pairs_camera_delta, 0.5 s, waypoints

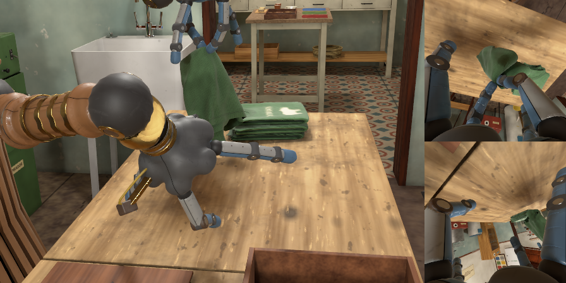R -5 67 910, 39 40 83, -8 -88 47, 119, tips 0 -69 179, 145 0 159, 0 69 179, -146 0 157. L -8 -218 1244, 10 94 31, -78 -12 62, 0, tips 0 14 178, 116 0 177, 2 -5 174, -116 0 177. Camera 500, -3 -94 -34

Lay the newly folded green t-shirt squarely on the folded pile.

R: position x=+0 y=-1 z=+1 grip=+1 thumb thumb_x=+0 thumb_y=+0 thumb_z=+0 index index_x=+1 index_y=+0 index_z=-1 middle middle_x=+0 middle_y=+0 middle_z=+0 ring ring_x=+0 ring_y=+0 ring_z=+1 | L: position x=-35 y=-60 z=+187 rotation rx=-1.0 ry=-32.8 rz=-7.9 thumb thumb_x=+0 thumb_y=-23 thumb_z=-16 index index_x=+0 index_y=+0 index_z=+0 middle middle_x=-2 middle_y=+26 middle_z=-21 ring ring_x=+0 ring_y=+0 ring_z=+0
